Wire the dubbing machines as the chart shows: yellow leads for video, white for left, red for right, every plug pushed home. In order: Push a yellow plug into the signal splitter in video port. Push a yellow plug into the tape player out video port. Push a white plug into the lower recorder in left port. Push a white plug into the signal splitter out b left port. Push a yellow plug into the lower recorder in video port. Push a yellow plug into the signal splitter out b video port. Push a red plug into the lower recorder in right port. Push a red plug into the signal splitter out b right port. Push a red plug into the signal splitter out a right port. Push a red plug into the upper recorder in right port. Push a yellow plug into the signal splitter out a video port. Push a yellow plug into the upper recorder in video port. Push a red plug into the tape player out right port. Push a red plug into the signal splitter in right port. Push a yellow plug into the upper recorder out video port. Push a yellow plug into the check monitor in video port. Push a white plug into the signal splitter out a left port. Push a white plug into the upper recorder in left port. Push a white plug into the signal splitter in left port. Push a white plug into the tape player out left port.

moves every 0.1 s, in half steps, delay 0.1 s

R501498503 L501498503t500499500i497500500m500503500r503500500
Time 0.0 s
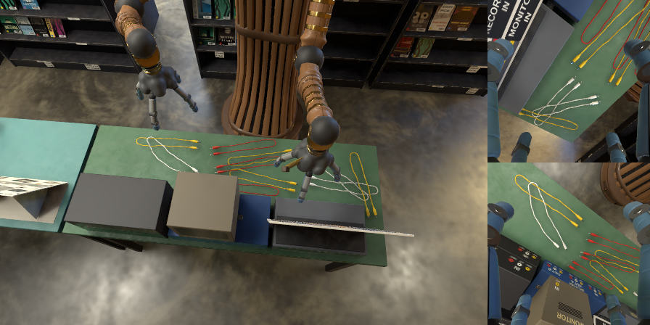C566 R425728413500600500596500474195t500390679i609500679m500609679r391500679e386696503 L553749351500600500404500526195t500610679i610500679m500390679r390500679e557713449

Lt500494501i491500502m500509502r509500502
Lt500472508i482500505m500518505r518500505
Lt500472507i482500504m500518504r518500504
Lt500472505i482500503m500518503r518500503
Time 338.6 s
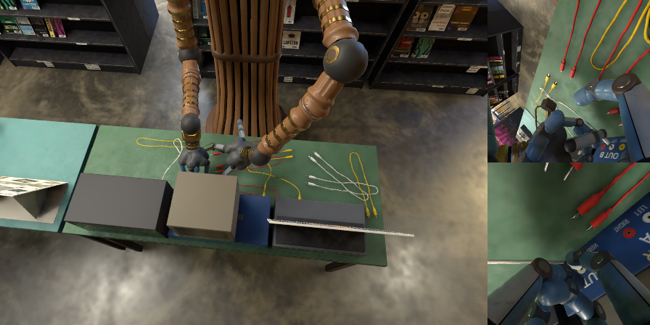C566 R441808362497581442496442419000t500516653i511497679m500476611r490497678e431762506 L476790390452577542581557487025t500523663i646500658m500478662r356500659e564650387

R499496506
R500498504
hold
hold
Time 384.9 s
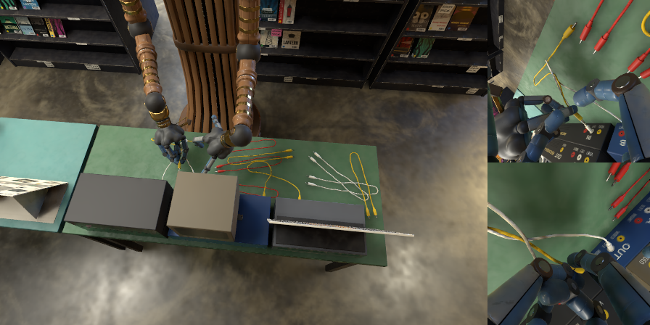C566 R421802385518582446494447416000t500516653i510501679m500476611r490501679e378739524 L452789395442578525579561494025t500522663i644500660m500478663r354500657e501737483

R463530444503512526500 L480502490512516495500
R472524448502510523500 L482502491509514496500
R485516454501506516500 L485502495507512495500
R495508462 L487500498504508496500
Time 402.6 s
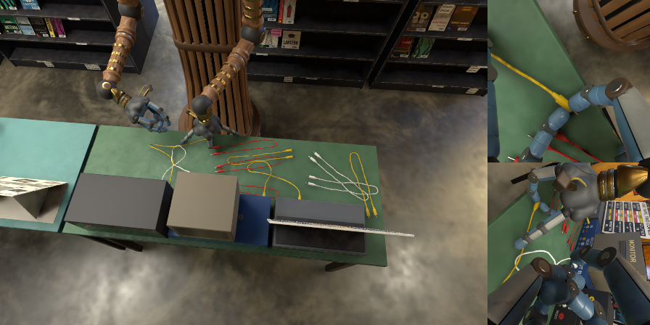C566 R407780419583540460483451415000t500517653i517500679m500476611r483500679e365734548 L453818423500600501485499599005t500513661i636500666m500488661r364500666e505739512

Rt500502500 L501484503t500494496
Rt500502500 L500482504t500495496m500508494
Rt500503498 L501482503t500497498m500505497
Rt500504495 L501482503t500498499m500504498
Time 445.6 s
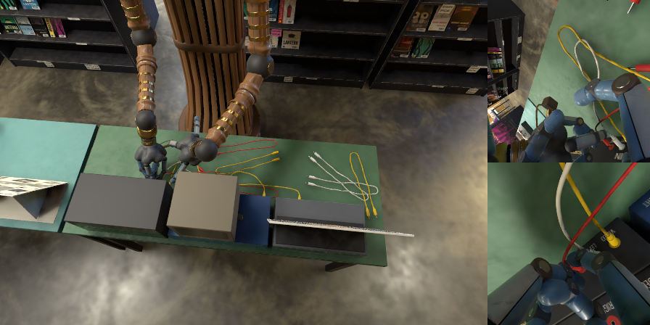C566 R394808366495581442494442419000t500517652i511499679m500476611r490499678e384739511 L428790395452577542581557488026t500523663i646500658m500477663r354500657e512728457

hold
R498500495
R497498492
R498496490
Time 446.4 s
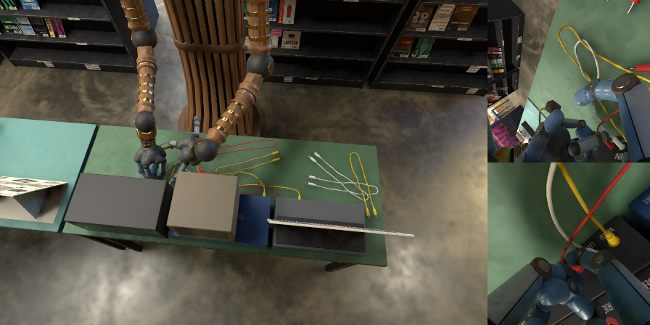C566 R393808364495581442494442419000t500516653i511496679m500476611r490496678e385739508 L428789395452577542581557488026t500523663i646500658m500477663r354500657e512728457

R497494487
R498496486
R499496484
R499494484t500503497i490510494r508511495
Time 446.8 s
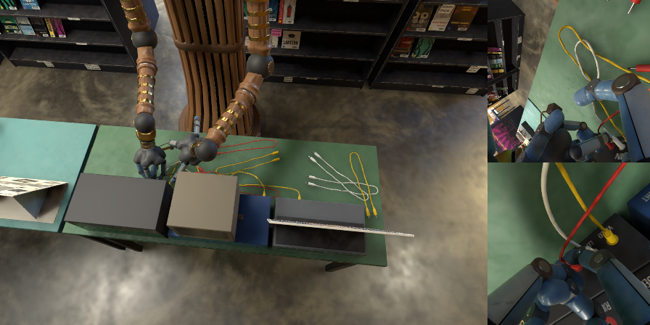C566 R393808363495581442494442419000t500517652i511494678m500476611r490494678e385739507 L428789395452577542581557488026t500523663i646500658m500477663r354500657e512728457

R498494486i485511491r512512493
Rt500503498r516511490
R500494487i484511490r516511490
Rt500502499i484511490
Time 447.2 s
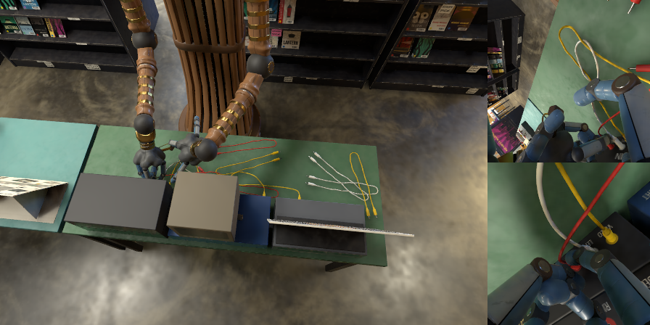C566 R393808362495582443494442418000t500517652i511496678m500476611r490495678e386739506 L428789395452577542581557488026t500523663i646500658m500477663r354500657e512728457

Rt500502499r515511490
hold
hold
R501494494
R502498501
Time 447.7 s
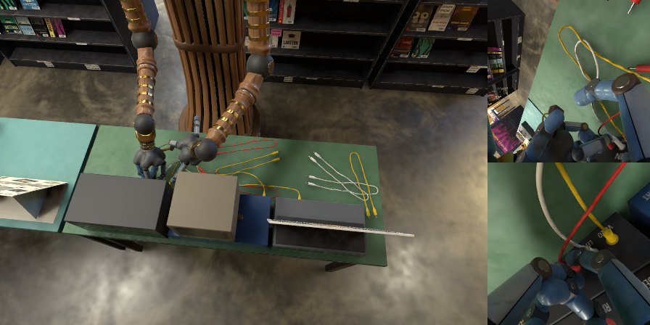C566 R393808362495582443494443418000t500516654i511496678m500476611r490496677e386739506 L428789395452577542581557488026t500523663i646500658m500477663r354500657e512728457

R502500505
R503500508
R502500510
R502498510
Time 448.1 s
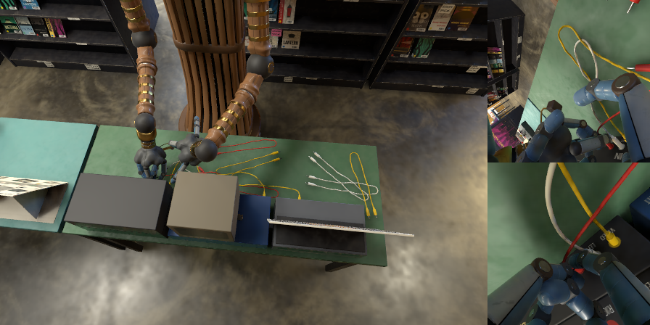C566 R393809364495581442494442419000t500516654i511504678m500476611r490503677e385739508 L428790394452577542581557488026t500523663i646500658m500477663r354500657e512728457

R502498505
hold
hold
Rt500503497i507500501r493500501
R501496503
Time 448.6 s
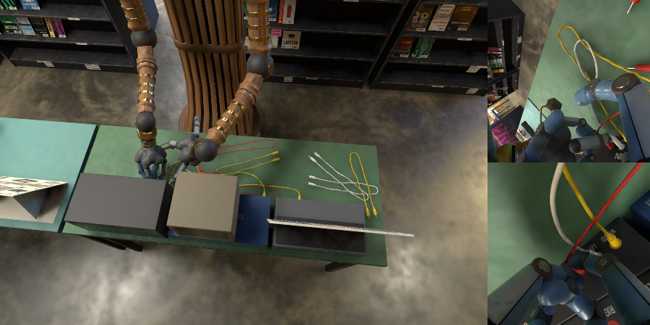C566 R393809365495581442494442419000t500516654i511507678m500476611r490506677e385739509 L428790394452577542581557488026t500523663i646500658m500477663r354500657e512728457

Rt500502498i507500501r493500501
Rt500502499i507499501r493499500
Rt500502500i503497500r498497500
Rt500502500i502494500r500497500
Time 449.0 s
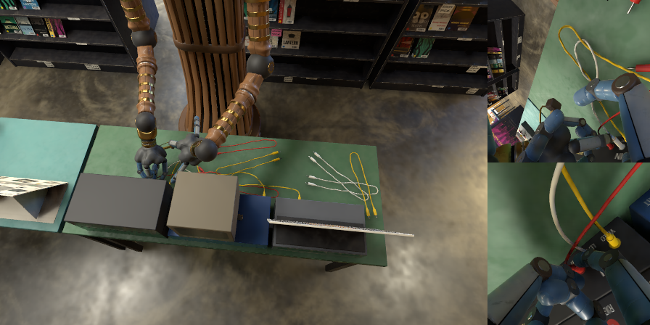C566 R394809365495581442494441419000t500516654i517506678m500476611r482506678e385739509 L428789395452577542581557488026t500523663i646500658m500477663r354500657e512728457

Rt500503498i501492500
Rt500504494i500492501
Rt500504495i500496501r501500500
Rt500504495i499500501r501499500
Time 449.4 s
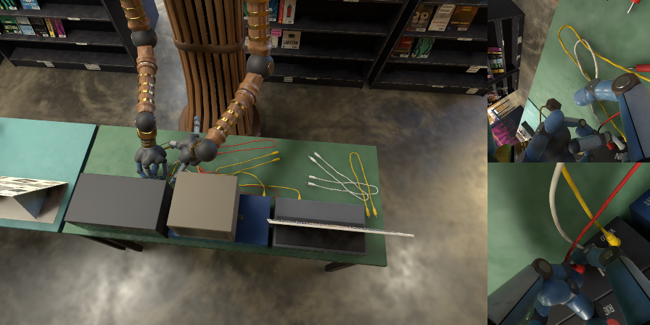C566 R394809365495581442494441419000t500516655i518500678m500476611r482503678e385739509 L428790395452577542581557488026t500523663i646500658m500477663r354500657e512728457

Rt500503496r501498501
hold
R500496504
R502478519499498497500r500499500
R504456536499496493500t500502499 L501498503500502500500
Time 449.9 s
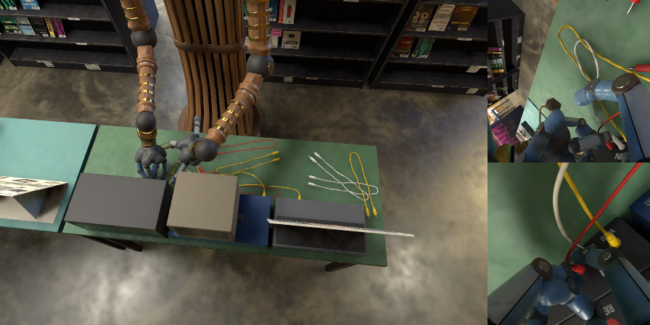C566 R394809365495581442494442419000t500517652i517501679m500476611r483501679e384739510 L428790395452577542581557488026t500523663i646500658m500477663r354500657e512728457

R504446558500494487500 L502498505496510500500
R507444575499490479500t500502499 L504498509490520502500
R511448586499486475500t500502499 L506498510488526501500
R514454588500486473500t500502500 L504498509487530500500
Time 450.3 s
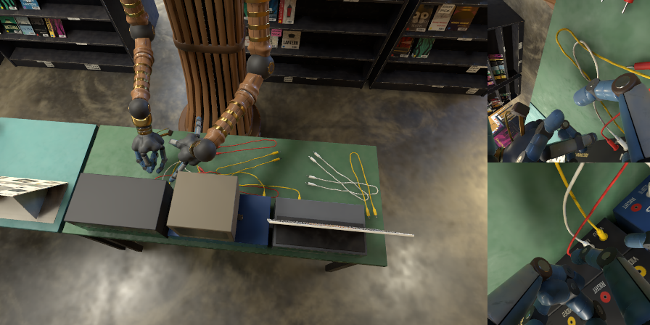C566 R395798377506581441492442419000t500517653i517501679m500476611r483500679e380739522 L429790395454578543579557480026t500523663i646500658m500477663r354500657e512728456

R514462579499484470500t500502500e470490570 L505498507484532501500
R514470570500484469500t500502498 L508500506484532501500
R513476560500484469500t500504495 L509500504487532500500
R512480553497484470500t500504494 L507500504487532500500
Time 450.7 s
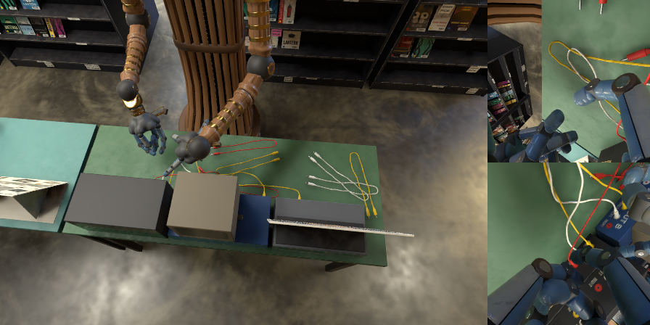C566 R399789394529577443489444418000t500515656i517501679m500476611r483500679e373737539 L431790397464583543571554455026t500523663i646500658m500477663r354500657e513727454

R513482551497484470500t500504495 L507500504484532501500
R513484551498484468500t500503496 L508500506484532501500
R513484547498482468500 L510500503487532500500
R512488544500482469500 L508500502487532500500
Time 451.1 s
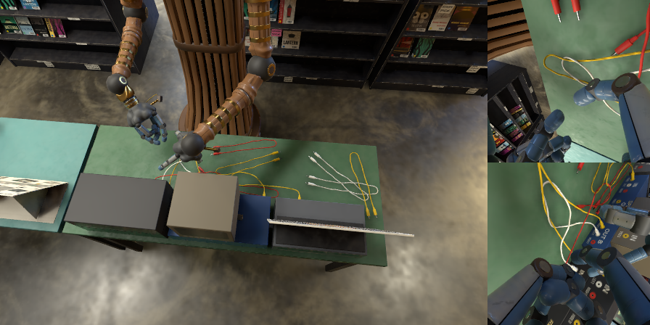C566 R402785406551567447485446417000t500517652i517501679m500476611r483500679e370735547 L432790397474588541557548433026t500523663i646500658m500477663r354500657e514726452

R512490539500484469500 L509500500484532501500
R511490537497484470500t500502499 L508502502484532501500e510492489
R510492534498486472500 L508502502486532502500
R506496528499486475500t500502499 L509502500486532502500
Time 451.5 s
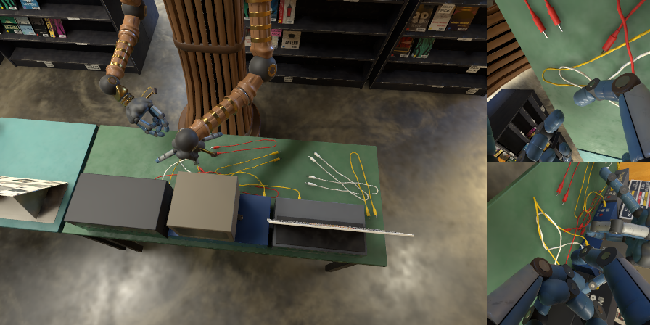C566 R405782415571553454484449416000t500517652i517501679m500476611r483500679e369734550 L434791397484592536537540416026t500523663i646500658m500477663r354500657e515724450

R506498519499488479500t500502499 L511502501487532500500
R505498512499492484500t500502500 L512502499485532499500
R504498506t500502500 L510504498484532501500
L511506496486532502500
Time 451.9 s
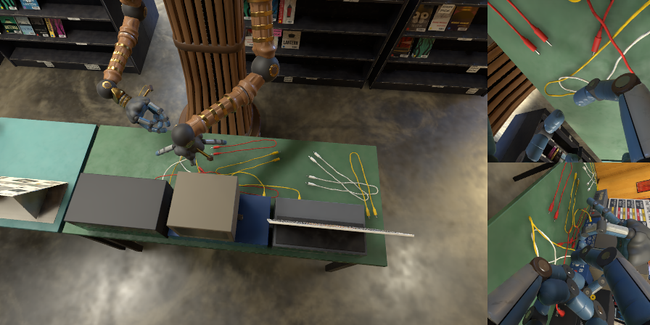C566 R407781419582541460483451415000t500516655i517501679m500476611r483500679e369734548 L437792396492595529514530406026t500523663i646500658m500477663r354500657e518723449

Rt500504495 L511510492486532502500
L511512487486532502500
Rt500504494 L513514484485532499500
L512518481484530501500
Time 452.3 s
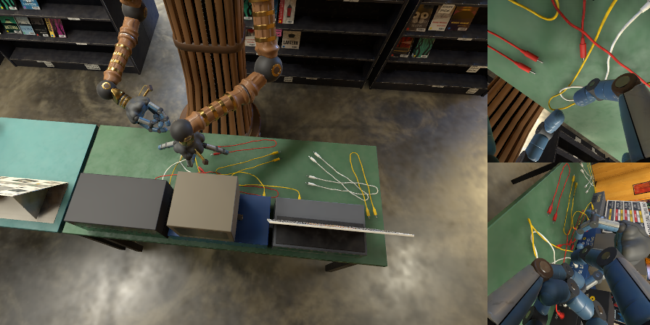C566 R407781419582540460483451415000t500516654i517501679m500476611r483500679e369734548 L439794394497598520489519402026t500523663i646500658m500477663r354500657e520723449

L509520482484530501500
L510520480486532502500
L513518479486530502500
Rt500502499 L511516483486526502500
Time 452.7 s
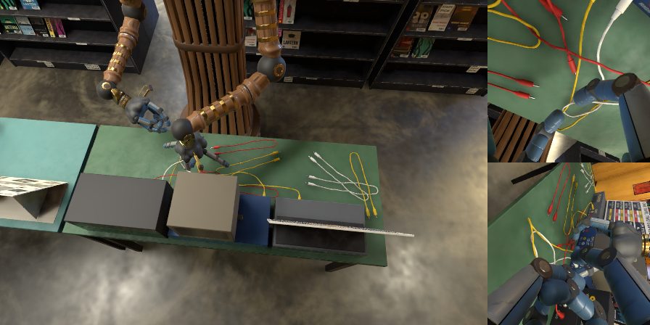C566 R407781419582540460483451414000t500517652i517501679m500476611r483500679e369734548 L441799389500600509466508406026t500523663i646500658m500477663r354500657e523721447

L508514488488520501500
Rt500502499 L507508490493516501500
Rt500502499 L503504495
Rt500502500
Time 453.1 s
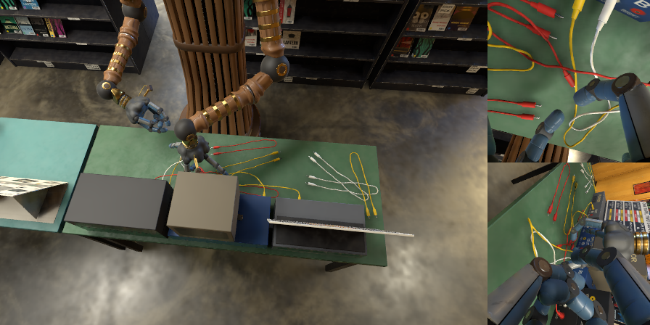C566 R407781419582540460483451414000t500517653i517501679m500476611r483500679e369734548 L443802385500600501450501413026t500523663i646500658m500477663r354500657e526720447

Rt500502500 L501498503
Rt500502498
Rt500504495
Rt500504494
